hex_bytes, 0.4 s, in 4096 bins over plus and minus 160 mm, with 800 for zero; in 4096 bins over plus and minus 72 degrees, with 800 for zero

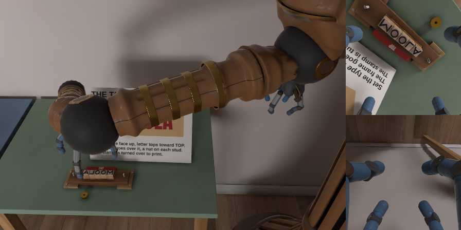R 448 874 1052, -11 99 12, -70 -16 70, 90, tips 0 -55 179, 54 0 179, 0 55 179, -54 0 179. L -335 840 758, -4 100 4, -9 4 -99, 174, tips 0 97 179, 97 0 179, 0 -97 179, -97 0 179. Base. Camera 973, -2 66 75, 100 3 0

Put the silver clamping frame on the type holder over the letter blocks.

8008008008008008008988008008008008008008008008008008008009BF4D84038507698EA39380079F80173E8007FE8008A87FF8B08007FE800800800
